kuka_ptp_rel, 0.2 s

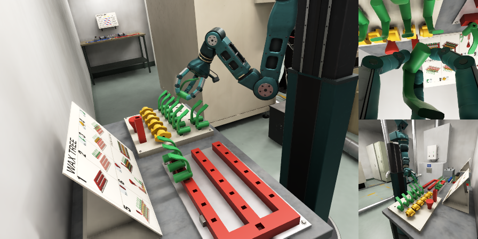R joints 40 2 142 -9 -111 -91, 391 -179 1033, 70 10 -71, 35 82 46, 35, tips 0 -23 154, 24 14 155, -24 14 154. Torso joints 746. Base. Camera 688 685 1369, -26 -86 -44, -93 34 -13

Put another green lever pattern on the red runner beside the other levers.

PTP_REL {A1 -8.40, A2 -2.74, A3 0.66, A4 0.54, A5 0.27, A6 19.97}
GRIP(20.9)
